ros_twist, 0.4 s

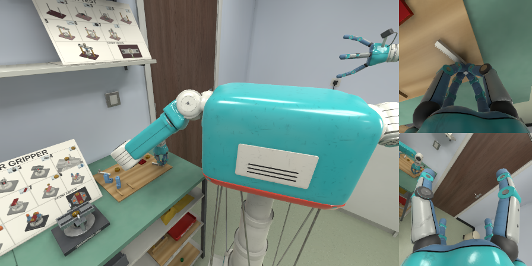R 364 -235 620, 31 94 -14, 94 -33 -8, 126, tips 0 -73 123, 72 0 123, 0 72 123, -72 0 123. L 199 542 35, 0 0 -100, 100 1 0, 3, tips 0 8 123, 7 0 123, 0 -8 123, -9 0 123. Base. Camera -559 65 668, 85 28 -45, 31 -95 1

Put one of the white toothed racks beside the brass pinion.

right_twist: {linear: {x: 0.000, y: 0.000, z: 0.000}, angular: {x: 0.00, y: 0.00, z: 0.00}}
right_gripper: {position: 0.126}
right_thumb: {thumb_x: 0.000, thumb_y: 0.000, thumb_z: 0.000}
right_index: {index_x: 0.000, index_y: 0.000, index_z: 0.000}
right_middle: {middle_x: 0.000, middle_y: 0.000, middle_z: 0.000}
right_ring: {ring_x: 0.000, ring_y: 0.000, ring_z: 0.000}
left_twist: {linear: {x: -0.020, y: 0.005, z: 0.134}, angular: {x: 0.07, y: -0.02, z: 0.20}}
left_gripper: {position: 0.000}
left_thumb: {thumb_x: 0.000, thumb_y: 0.000, thumb_z: 0.000}
left_index: {index_x: 0.000, index_y: 0.000, index_z: 0.000}
left_middle: {middle_x: 0.000, middle_y: 0.000, middle_z: 0.000}
left_ring: {ring_x: 0.000, ring_y: 0.000, ring_z: 0.000}
cmd_vel: {linear: {x: 0.000, y: 0.000}, angular: {z: 0.000}}
